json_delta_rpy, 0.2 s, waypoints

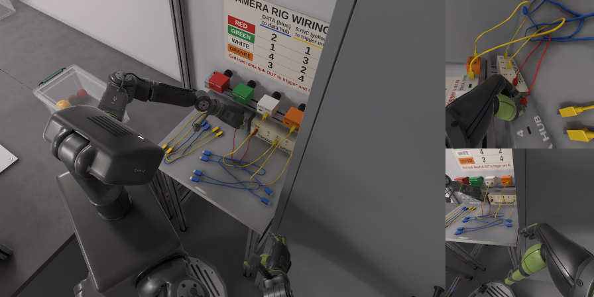R 311 -145 135, -14 61 -78, 98 22 0, 96, tips 15 -12 123, 21 106 124, 4 106 125, -13 107 122, -28 104 102. L 570 349 53, 56 22 -80, -37 93 0, 0, tips 16 -37 124, 16 -58 126, 7 -45 63, -10 -43 56, -22 -42 50. Base. Camera 60 -357 1085, 30 50 -81, 85 -53 -1

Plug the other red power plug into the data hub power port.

{"right": {"position": {"x": 0.5, "y": 0.0, "z": -0.1}}, "left": {"position": {"x": 1.4, "y": 1.3, "z": -0.8}, "rotation": {"roll": 0.1, "pitch": -0.1, "yaw": 0.2}, "thumb": {"thumb_x": 1.0, "thumb_y": -8.0, "thumb_z": -3.0}, "index": {"index_x": 2.0, "index_y": 8.0, "index_z": -3.0}, "ring": {"ring_x": -0.2, "ring_y": -0.2, "ring_z": 0.0}, "little": {"little_x": 0.4, "little_y": 0.0, "little_z": -0.1}}}
